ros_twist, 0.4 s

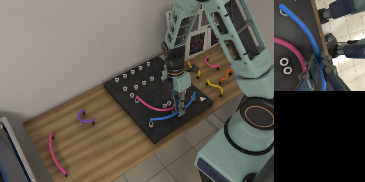R 305 -31 842, -29 4 -96, -95 12 29, 9. Base. Camera -51 547 1695, 48 -46 -75, -69 -72 0

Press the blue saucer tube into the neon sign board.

twist: {linear: {x: -0.003, y: -0.001, z: -0.015}, angular: {x: -0.02, y: -0.12, z: 0.00}}
gripper: {position: 0.008}
cmd_vel: {linear: {x: 0.000, y: 0.000}, angular: {z: 0.000}}
